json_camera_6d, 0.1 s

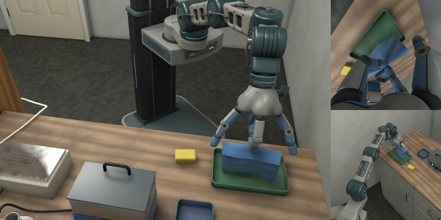R 223 91 801, -4 94 33, -16 32 -93, 1, tips 0 -13 153, 98 0 155, 0 7 152, -97 0 156. Camera 1508, -1 -77 -64
{"arm": {"position": [0.223, 0.091, 0.801], "rotation": [0.986, 0.092, -0.140, -0.162, 0.319, -0.934], "gripper": 0.001, "thumb": [0.000, -0.013, 0.153], "index": [0.098, 0.000, 0.155], "middle": [0.000, 0.007, 0.152], "ring": [-0.097, 0.000, 0.156]}}

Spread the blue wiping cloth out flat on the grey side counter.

{"arm": {"position": [0.222, 0.071, 0.802], "rotation": [0.986, 0.090, -0.142, -0.164, 0.346, -0.924], "gripper": 0.000, "thumb": [0.000, -0.002, 0.147], "index": [0.098, 0.000, 0.155], "middle": [0.000, -0.010, 0.141], "ring": [-0.098, 0.000, 0.156]}}
